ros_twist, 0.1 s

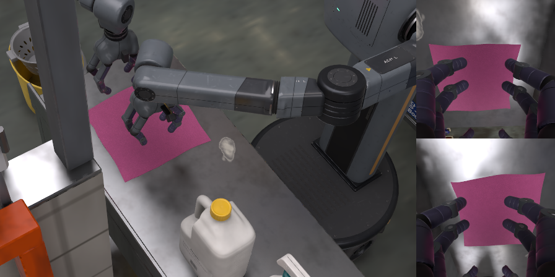R 692 -280 980, 1 -1 -100, -100 7 -1, 62, tips 22 -40 176, 22 40 176, -22 40 176, -22 -40 176. L 699 -90 979, 0 0 -100, 100 -6 0, 62, tips 22 41 176, 22 -40 176, -22 -40 176, -22 40 176. Camera 1271 787 2453, -37 -43 -82, -82 58 7

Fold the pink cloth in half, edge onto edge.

right_twist: {linear: {x: -0.098, y: 0.004, z: 0.041}, angular: {x: 0.00, y: 0.00, z: 0.00}}
right_gripper: {position: 0.070}
right_thumb: {thumb_x: 0.000, thumb_y: -0.030, thumb_z: 0.000}
right_index: {index_x: 0.000, index_y: 0.031, index_z: 0.000}
right_middle: {middle_x: 0.000, middle_y: 0.020, middle_z: 0.000}
right_ring: {ring_x: 0.000, ring_y: -0.022, ring_z: 0.000}
left_twist: {linear: {x: -0.088, y: -0.043, z: 0.046}, angular: {x: 0.01, y: 0.01, z: 0.04}}
left_gripper: {position: 0.069}
left_thumb: {thumb_x: 0.000, thumb_y: 0.017, thumb_z: 0.000}
left_index: {index_x: 0.000, index_y: -0.023, index_z: 0.000}
left_middle: {middle_x: 0.000, middle_y: -0.023, middle_z: 0.000}
left_ring: {ring_x: 0.000, ring_y: 0.021, ring_z: 0.000}
